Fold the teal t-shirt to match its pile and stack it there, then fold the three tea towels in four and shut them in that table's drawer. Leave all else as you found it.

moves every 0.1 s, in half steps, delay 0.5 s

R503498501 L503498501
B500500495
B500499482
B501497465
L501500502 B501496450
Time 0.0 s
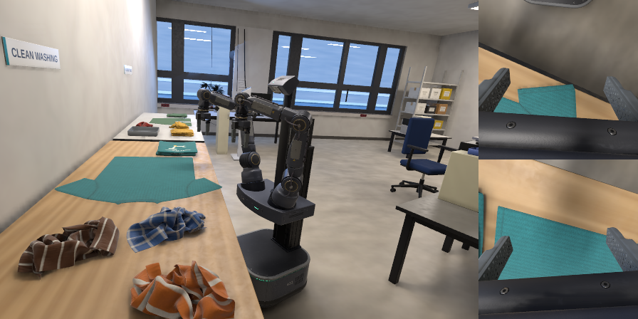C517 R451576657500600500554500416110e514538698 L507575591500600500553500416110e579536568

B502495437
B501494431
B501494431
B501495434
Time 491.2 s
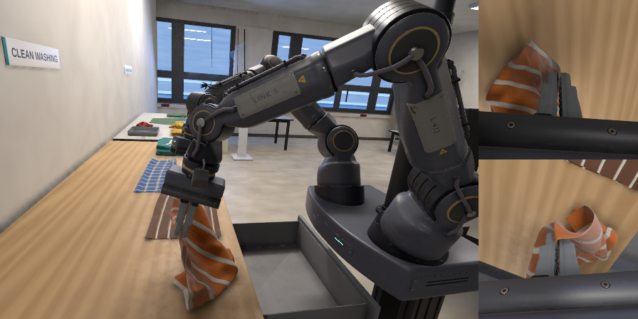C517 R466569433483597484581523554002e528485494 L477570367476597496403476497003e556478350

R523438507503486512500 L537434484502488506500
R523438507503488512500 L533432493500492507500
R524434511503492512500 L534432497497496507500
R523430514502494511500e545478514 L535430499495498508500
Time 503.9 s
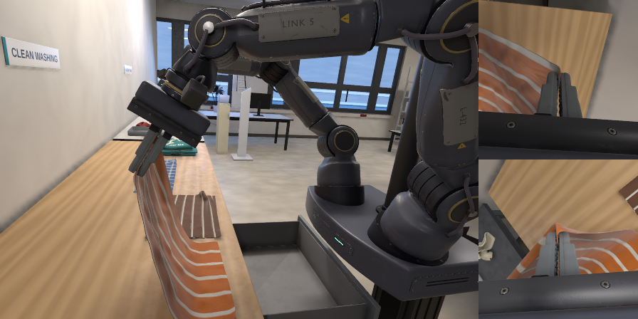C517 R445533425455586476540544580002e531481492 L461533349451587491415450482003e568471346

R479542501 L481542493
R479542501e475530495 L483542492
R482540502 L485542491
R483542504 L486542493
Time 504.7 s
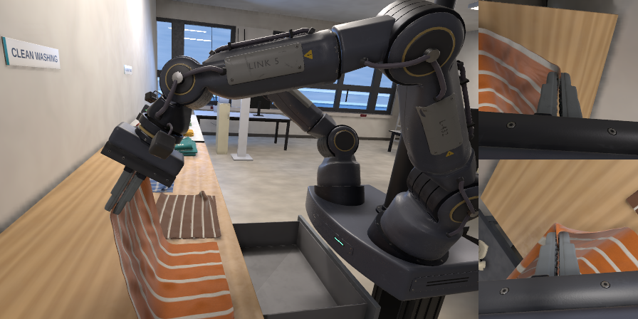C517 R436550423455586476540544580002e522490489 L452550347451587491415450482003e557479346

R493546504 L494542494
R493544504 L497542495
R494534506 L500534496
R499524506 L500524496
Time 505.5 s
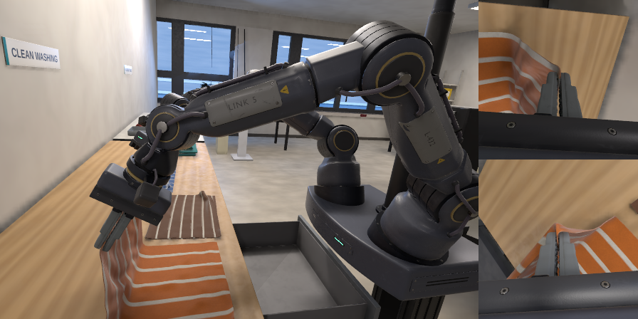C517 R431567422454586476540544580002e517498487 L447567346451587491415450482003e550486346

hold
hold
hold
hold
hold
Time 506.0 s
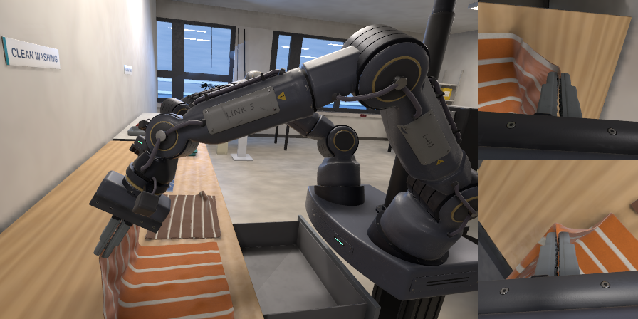C517 R431569422454586476540544580002e516499487 L447569346451587491415450482003e549487346

hold
R511502510502500499500 L515502498
R524504511501498497500 L528506499
R537504514502496496500 L540508503
R547508518504494495500 L549510507
R551512520504494495500 L554512506
R551516517504494495500 L554514506
R548518517504492495500 L549516507
R547522515503490493500 L549518507
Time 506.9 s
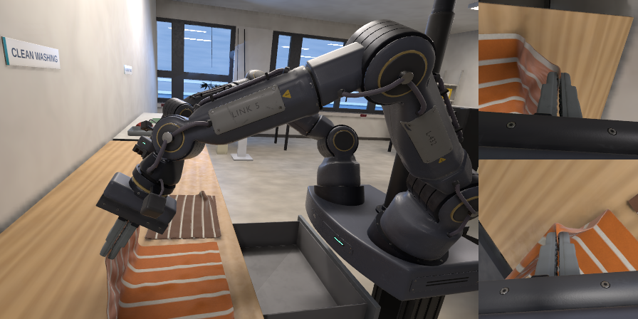C517 R435569423456586475539544581002e517498488 L450570346451586491415450482003e550486346

R546524513501490494500e506506525 L546520506
R544526513501490494500 L545526504
R544530513503488493500 L544532505
R542534514503488493500 L542534506
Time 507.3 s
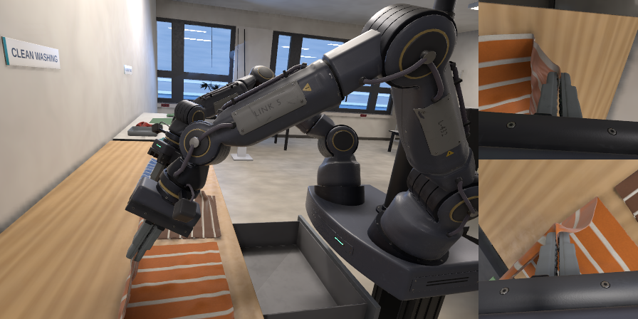C517 R445572425460588474536541584002e520495492 L460572349450586491416450482003e556480347

R542538514503488493500 L542538506
R542538514501488494500 L541538505
R542540514501488494500 L539538506
R541540512501488494500 L539538506
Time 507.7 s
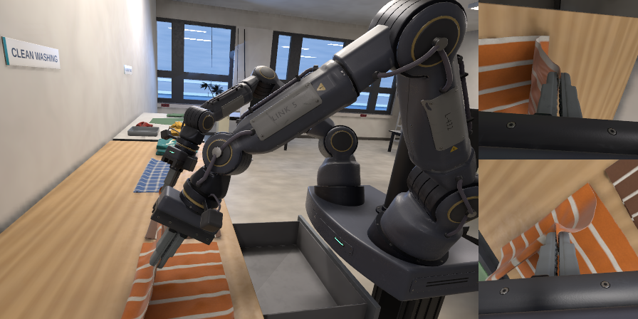C517 R454577427465589471530539587002e522494497 L469577350450586491416450482003e559477349

R539542513501486494500 L540540507
R538542511501486494500 L539540506
R535540511498486494500 L537540505
R536540508498484494500 L537540502
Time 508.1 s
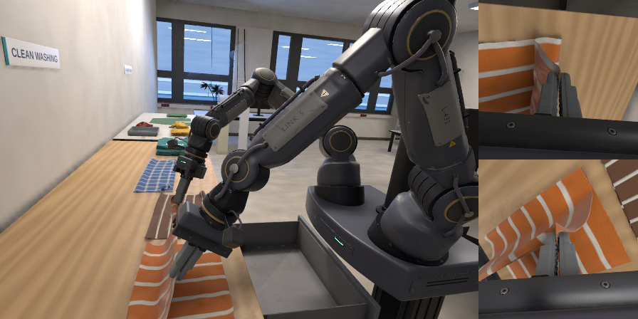C517 R462584429472591469524538590002e523496501 L477584352450586491416450482003e559475353

R535540511497484495500 L535540503
R536542512497484495500 L534542505
R536542512497484495500 L532544506
R535544511498486494500 L530542502
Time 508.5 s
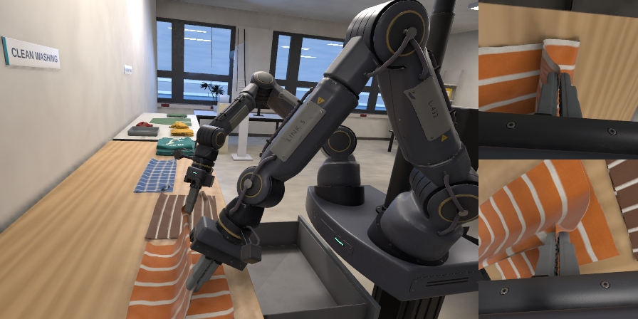C517 R471593430480592466515537592002e522500505 L486593354451586491416450482003e555475366

R527534509500490496500 L524534501
R518524505500492496500 L519524500
R509512504 L512512500
L506506498
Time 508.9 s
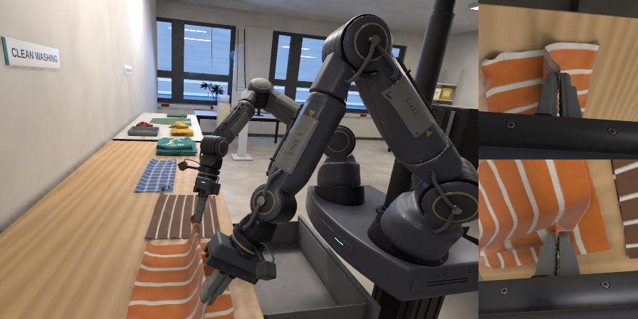C517 R477601432486591462506539592002e522504509 L491600355451586491415450482003e551478376

hold
R502500503
L503500498
R508504505500498500500 L509504499
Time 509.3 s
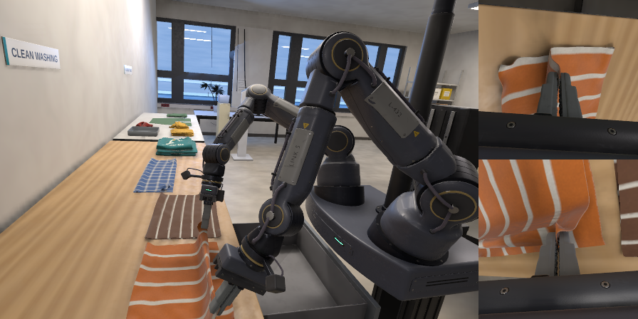C517 R481607433492591460501540592002e521510512 L495607356451586491415450482003e547484385

R512510507 L514510500498500501500
R515516509498496497500 L519516504498500504500
R518520513498494497500 L525520505
R520522513498494497500 L526522507498500504500
R521524510496494498500 L526522507498500504500
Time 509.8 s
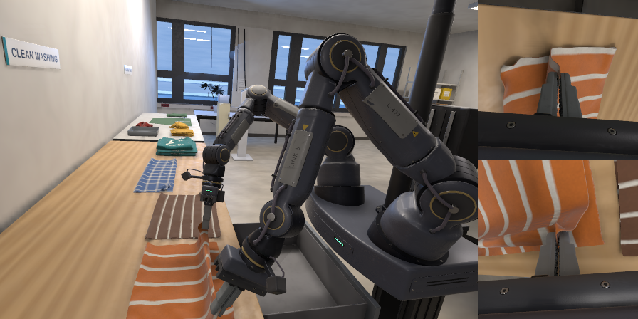C517 R482607433492591460500540592002e521510513 L496607356451586491415450482003e546485386

R519524511495494496500 L523524507498500504500
R518524513497492495500 L520524506498500504500
R516526511496492498500 L520526506499500506500
R514528510494492499500 L520526506497500507500
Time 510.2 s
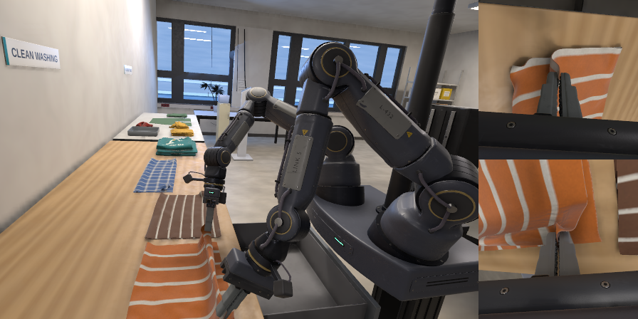C517 R485610435495591458497542591002e521514516 L500610358449586490416448482003e544490394

R514530510494492499500 L522528505497500507500
R512530511494492499500 L520528506497500507500
R511524510496492500500 L517522504
R507516507497496499500 L512516500
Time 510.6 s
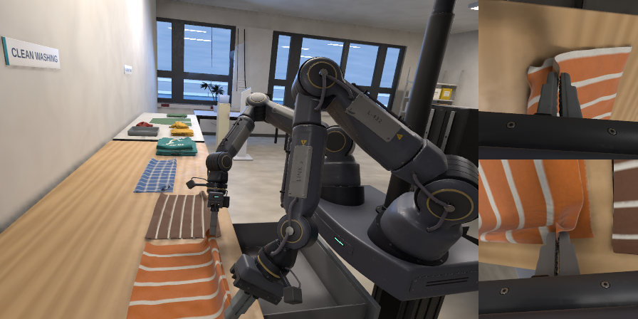C517 R488614436499589455494545589002e522519519 L503615360447584490418446483003e543495400

R503506505
hold
hold
R506500506 L505502497
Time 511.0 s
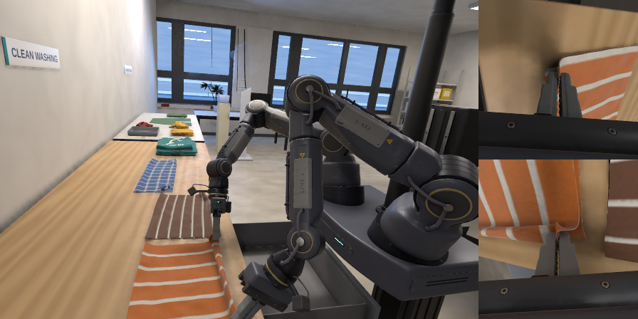C517 R490620438503587451489549586002e523526523 L507620361443582489420442483003e540504407

R510498505 L508502497
R514500507 L511502498
R517500508 L511504498
R520502509 L508504497
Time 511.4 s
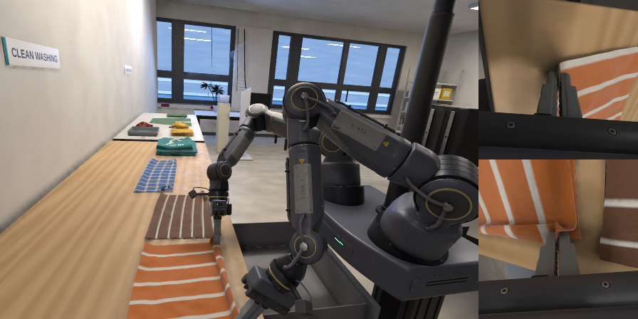C517 R491622439504586449488551585002e523529524 L508622362443581489421441483003e540507408

R520502509 L508504497
R517504508
R512504507 L507502496
R508504505
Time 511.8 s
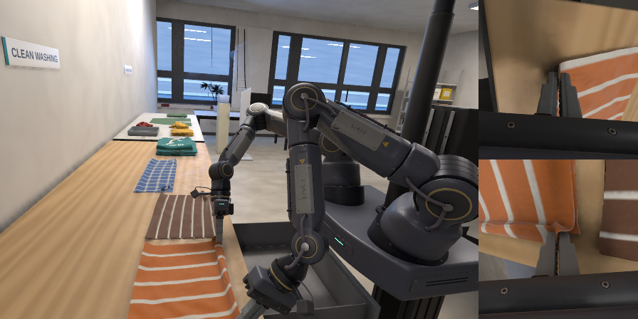C517 R493622439504586449488551585002e524528525 L509622362443581489421441483003e540508409

hold
R503502505
hold
R500500504503500501515 L504502495498498501514
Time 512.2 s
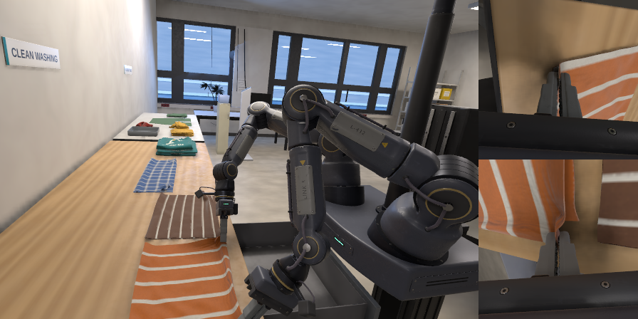C517 R497622440504586449488551585002e525527526 L510623363442581489421441483003e540508410

R500498504503500501510 L504498495498498501509
R500498504502500499518 L504496495499500498517
R502498506 L507494496499500498500
R502496506 L508494497
R502496503 L507494500
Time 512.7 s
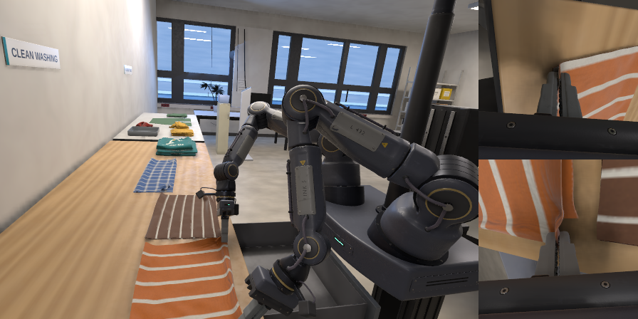C517 R497622440504586449488551585002e525527526 L510623363442581489421441483003e540509410

hold
hold
R503496501 L504496500
R502478511 L517482501e511488510
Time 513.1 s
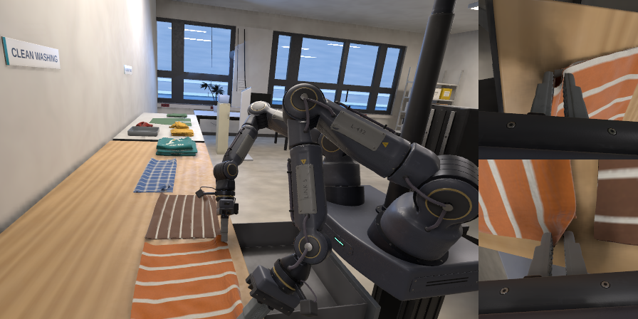C517 R497622441504586450488550586014e525526526 L510622362443581488421441483014e540508409

R501458523500502500503 L527466502500500500503
R498448527503510498500 L528456503502498499500
R499452524506518494504e524460511 L519456504503494498505
R496456517506528491500e516456499 L508460502507490496500
R496464512507534488503 L501466502507488493500
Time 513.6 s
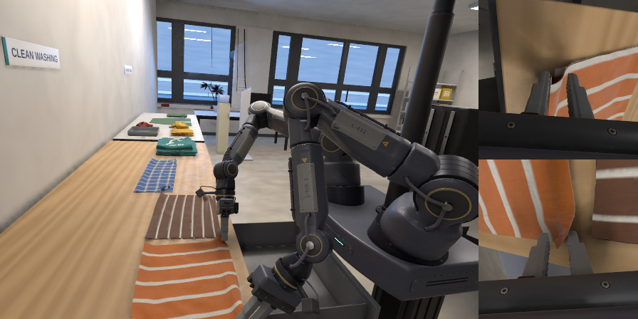C517 R497622442505586450488550586020e526526527 L511621362443581488421441483020e540507410

R494468506509536487500 L500472500507488493500
R494472506510536486500 L499476503507488493503
R493474507510536486500 L499476506508488495500
R492476505507538486503 L499474506508488495500
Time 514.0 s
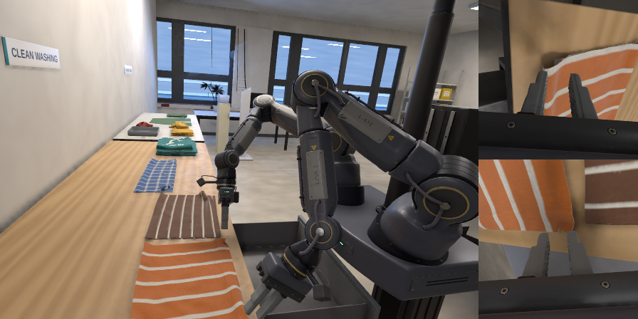C517 R496613447503587451494549587024e531519530 L516613363443582488421442481025e545499410

R490478504509536487500 L500476507507488493500
R489478502509536487500 L498478508507488493504
R489480502509536487500 L496480509507488493500
R489482502510538486504 L496482509507488493500
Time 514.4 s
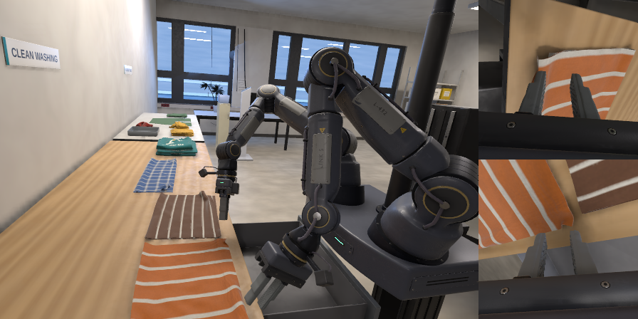C517 R494605449499590457524542588027e533506525 L515607364449585488420448470028e552485402

R488484500510536486500 L498482511508488495500
R487484501509536487500 L498482511508488495503
R487486501509536487500 L496484512507488493500
R487488499509536487503 L496486512507488493500
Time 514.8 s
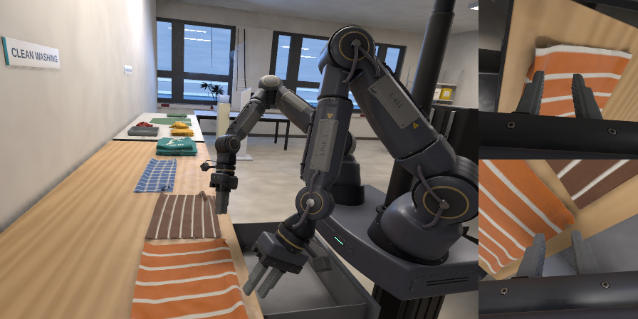C517 R492601450497593463550533580030e533498520 L515602366454588488421453461032e557476395

R487488499510536486500 L497486514510488494500
R488488500510536486500 L497486514508488495504
R487486499509538487500 L497484514507488493500
R486486497509538487503 L497484514507488493500
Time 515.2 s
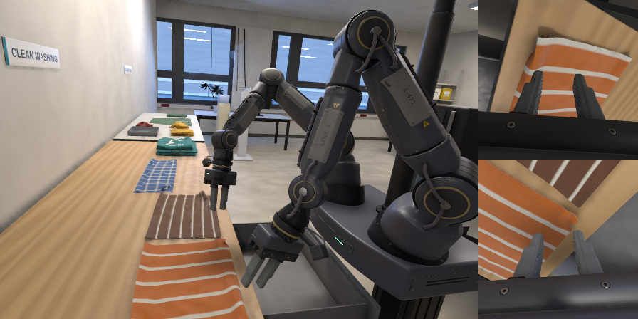C517 R489598451497595470572523565034e532493514 L513599368459591490423459451035e561472388

R486486497509536487500 L496486512507488493500
R488486496509536487500 L496486512508488495503
R489486498508538490500 L497486514508486495500
R488484496506538494504 L497484514506486494500
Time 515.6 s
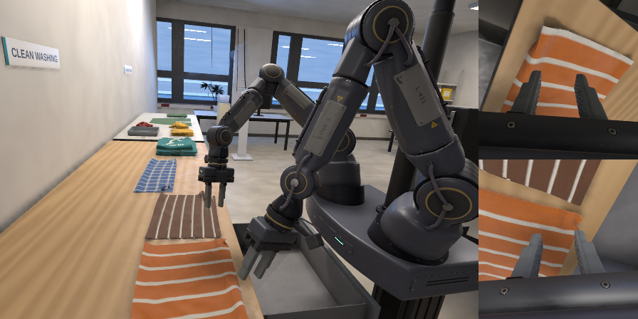C517 R487596451499597476587512548037e530491509 L513596371464593491425465443039e563469382

R488484496505538497500 L496486517504486495500
R486484497505540497500 L496486519504486495503
R488484496505540497500 L497486521504486495500
R486484497503540498503 L495486522504486495500
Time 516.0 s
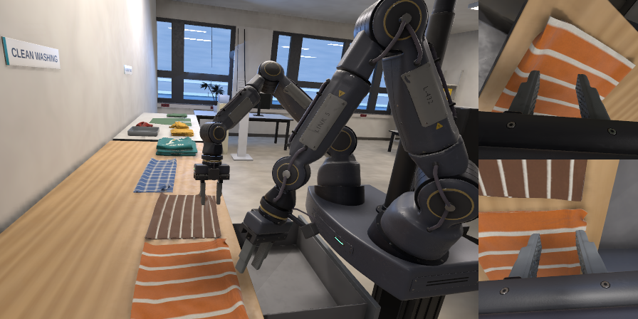C517 R483594450503598482597502524040e529489503 L511594373469595493429472435042e565468377

R486484497502540496500 L495486522504486495500
R488486496502540496500 L495486522504486495504
R487486494505540497500 L493486523504486495500
R487486494505538497503 L493486526505486497500
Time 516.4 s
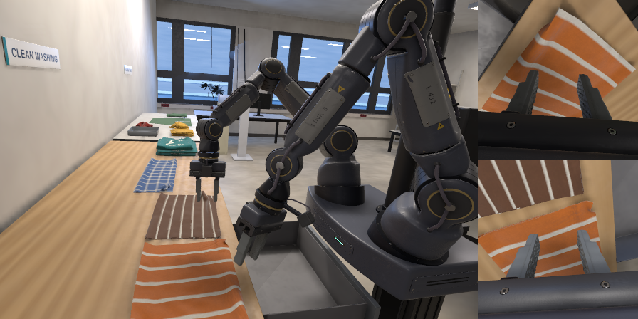C517 R480591450502599485600497496044e528487499 L510591377473596494435477427045e566467376

R485486495505538497500 L492486529505486497500
R485488495504538495500 L492486529504486495503
R484488494502540496500 L494486528504486495500
R484488494505540497503e492504484 L492486529504486495500
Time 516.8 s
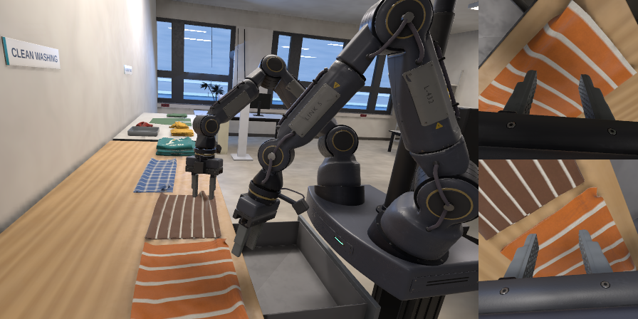C517 R477588449500599487593495464047e529484494 L508588382478597494443482420049e567467378

R486488493505540497500 L493488530504486495500
R487488491505540497500 L493490533504486495503
R486488493503540498500 L493490533504486495500
R486488493503538498504 L491488534505486497500
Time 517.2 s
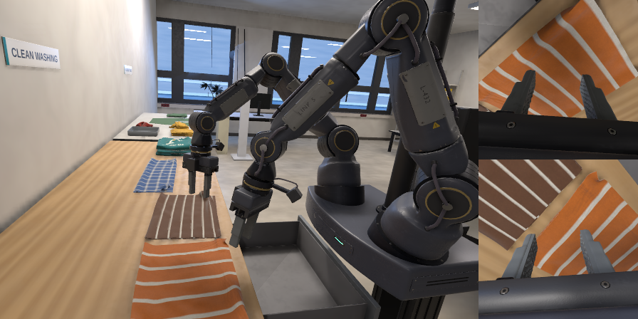C517 R474585448500600490582494442050e528484490 L507585387481598495450486415052e567467380

R486488493504538495500 L490488537505486497500
R483488492504540495500 L491490539504486495503
R483490492505540497500 L490490537504486495500
R483490492503538498503 L490490537504486495500
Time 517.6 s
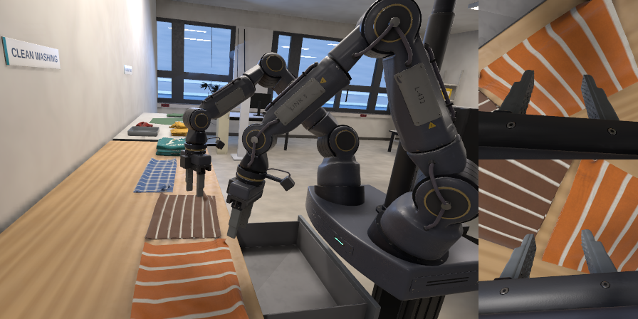C517 R470583447501600493561494421053e527484487 L505583394485599496459490409055e566468383

R484490489503538498500 L490490537504486495500
R485492491505538497500 L489492535504486495504
R484490489505540497500 L489490538505486497500
R485492488502538496500 L490490537505488497500
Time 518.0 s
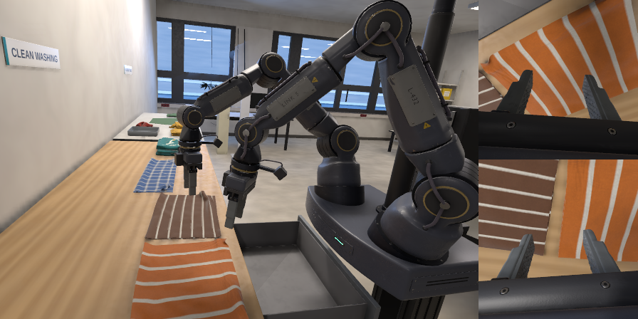C517 R467581445502600496536495407057e525485482 L502581401489599498468494405058e565469387

R489492490503530498500 L494494532503490498500
R494496494502520499505 L497496521502492499500
R498496497502510499500 L499498510
hold
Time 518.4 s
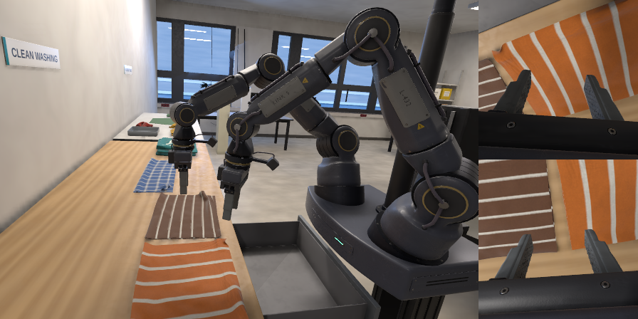C517 R463579443503600498509498400060e524486477 L500579409493600499478498403062e563471391

hold
R502498499500500500497
hold
hold
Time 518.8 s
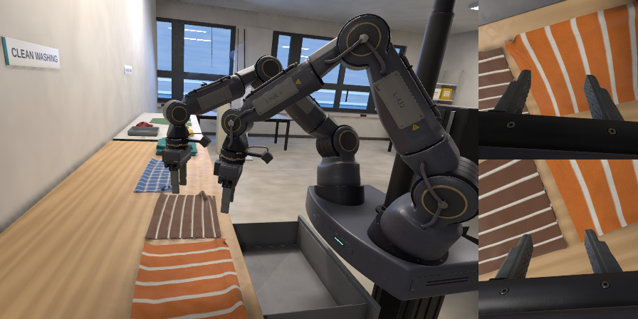C517 R460578442505600499487500401060e522488473 L498578416494600501485500401062e562473394

R504500500498500501507
hold
R502498499
hold
hold
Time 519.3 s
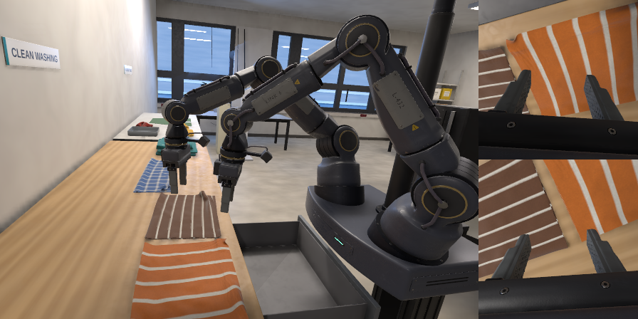C517 R460578442506600500485500401065e522488473 L498578416494600501486500401062e561473395

R503498498
R502496496 L500498500
hold
hold
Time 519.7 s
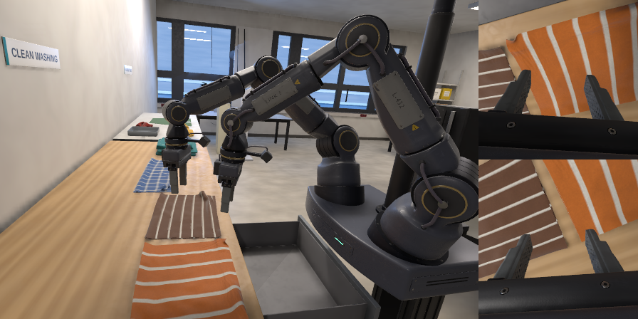C517 R460578442505600499485500401062e522488473 L498578416494600501486500401062e561473395

hold
B500498504
B499492516
B497483533
B496475550
B496470561
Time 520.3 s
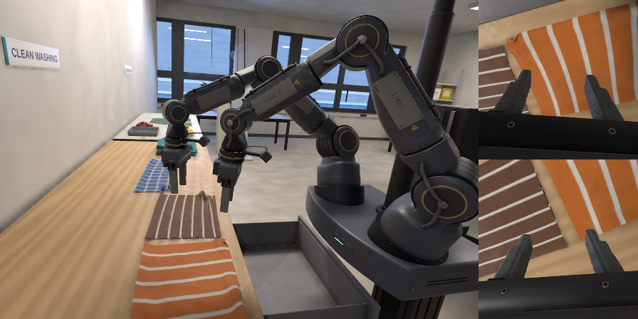C517 R460578441505600499485500401062e522488473 L497578416494600501486500401062e561473395

B497466568
L502500499 B497466569
B497469564
B496474554
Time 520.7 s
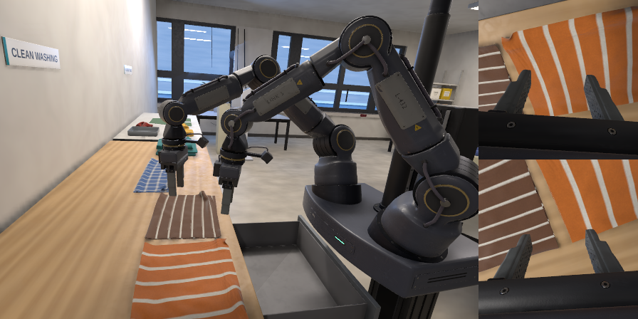C517 R459578436505600499492500400062e520488472 L498578413494600501492500400062e563473395

R504498500501500502500 B497481540
R504498500 B498490521
hold
hold
